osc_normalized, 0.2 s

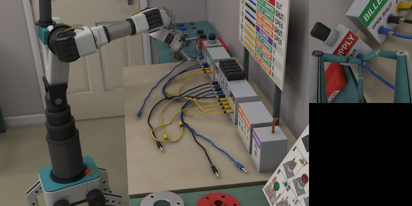R 815 1 41, 76 -36 -54, -57 4 -82, 7, tips 0 -3 162, 13 6 166, -12 7 166. Base. Camera -250 -1905 877, 33 83 -45, 91 -40 -6

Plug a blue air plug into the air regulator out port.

[0.000, 0.000, 0.000, 0.000, 0.000, 0.000, 1.00, 0.000, -0.024, 0.021, 0.018, 0.014, 0.020, -0.019, 0.011, 0.015, 0.000, 0.000, 0.000]
